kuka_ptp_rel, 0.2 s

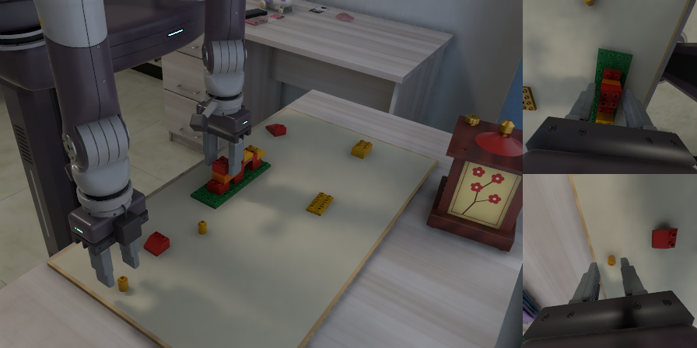R joints 15 32 53 92 -2 4 -14, 347 -269 58, 0 0 -100, -1 100 0, 37. L joints -33 40 33 110 -3 -3 127, 299 35 71, 0 0 -100, -100 -1 0, 49. Torso joints 749. Base. Camera 791 -567 583, -46 69 -57, 81 58 5

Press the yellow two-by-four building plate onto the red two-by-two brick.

L: PTP_REL {A1 0.11, A2 -0.96, A3 -0.57, A4 1.10, A5 -0.67, A6 0.42, A7 0.56}
